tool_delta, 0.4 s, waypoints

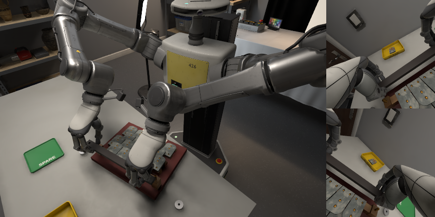R -251 483 400, 0 100 0, -53 0 -85, 18, tips 16 33 134, 25 67 135, 7 67 135, -11 46 60. L -76 482 289, 0 100 0, 53 0 84, 18, tips 16 -33 134, 25 -67 135, 6 -67 135, -11 -47 60. Base. Camera 589, -2 64 77, 100 4 0

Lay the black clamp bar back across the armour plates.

R499473502501500500485t501512497i499493498m500494498r500500500 L500526502499500500485t499488497i499505499m500506498r500500500 B500500500
